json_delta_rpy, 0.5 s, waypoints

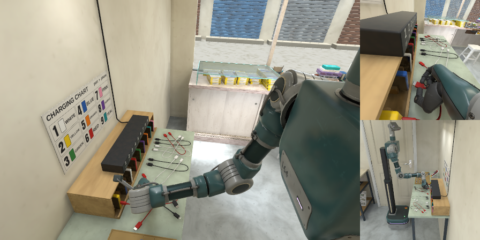R 524 -232 14, 49 -14 -86, -29 -96 0, 3, tips 18 35 105, 18 63 107, 6 43 64, -9 41 57, -21 41 52. Base. Camera 291 279 731, 8 -84 -54, -99 -12 3

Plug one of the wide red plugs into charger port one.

{"arm": {"position": {"x": 0.0, "y": -0.4, "z": 6.3}, "grip": 0.00, "thumb": {"thumb_x": 1.0, "thumb_y": 7.3, "thumb_z": -3.3}, "index": {"index_x": 0.8, "index_y": -5.0, "index_z": -1.8}, "middle": {"middle_x": 0.0, "middle_y": 1.0, "middle_z": -0.8}, "ring": {"ring_x": -0.7, "ring_y": 2.6, "ring_z": -1.6}, "little": {"little_x": 0.0, "little_y": 1.0, "little_z": -0.9}}}
